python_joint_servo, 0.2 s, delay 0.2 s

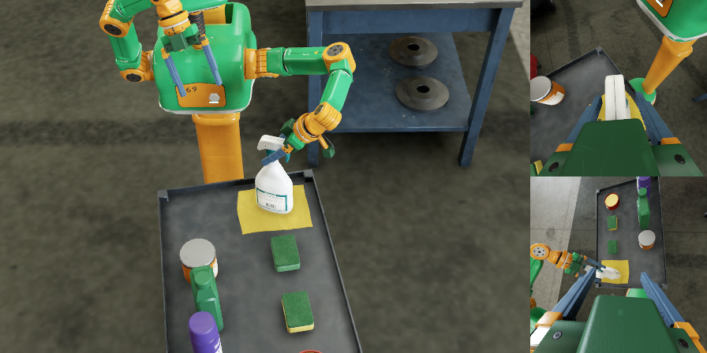R joints 161 4 -103 56 -35 94 -120, 317 37 1284, 40 31 -87, 6 -95 -31, 80. L joints -40 116 38 91 150 -88 -95, 303 196 1042, -22 -61 -76, -94 34 1, 60. Torso joints 795. Camera 1494 255 2271, -67 -4 -74, -2 100 -4
right.servo_j([2.816, 0.070, -1.803, 0.977, -0.617, 1.637, -2.097])
right.gripper.move(0.080)
left.servo_j([-0.691, 2.028, 0.666, 1.592, 2.623, -1.545, -1.656])
left.gripper.move(0.060)
torso.move(0.795)

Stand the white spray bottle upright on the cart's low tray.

left.servo_j([-0.688, 2.026, 0.665, 1.597, 2.618, -1.540, -1.654])
left.gripper.move(0.000)
